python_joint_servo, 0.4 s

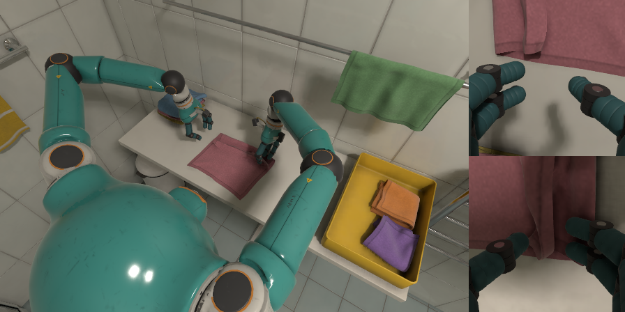R joints 101 25 -85 57 -71 87 -125, 516 -11 894, -25 4 -97, 96 -7 -25, 30, tips 0 -24 145, 12 23 147, -12 24 147. L joints 93 81 -81 119 -88 63 -119, 456 220 947, 19 -19 -96, -98 -6 -18, 36, tips 0 27 146, 12 -26 147, -12 -26 147. Torso joints 464. Base. Camera -11 -280 1667, 48 37 -79, 58 -81 -2
right.servo_j([1.764, 0.443, -1.487, 0.991, -1.231, 1.521, -2.186])
right.gripper.move(0.030)
right.move_thumb(0.000, -0.024, 0.145)
right.move_index(0.012, 0.023, 0.147)
right.move_middle(-0.012, 0.024, 0.147)
left.servo_j([1.627, 1.414, -1.409, 2.074, -1.535, 1.105, -2.070])
left.gripper.move(0.036)
left.move_thumb(0.000, 0.027, 0.146)
left.move_index(0.012, -0.026, 0.147)
left.move_middle(-0.012, -0.026, 0.147)
torso.move(0.464)
base.move(0.000, 0.000, 0.000)

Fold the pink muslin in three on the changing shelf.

right.servo_j([1.759, 0.440, -1.489, 0.990, -1.235, 1.515, -2.187])
right.move_middle(-0.012, 0.023, 0.147)
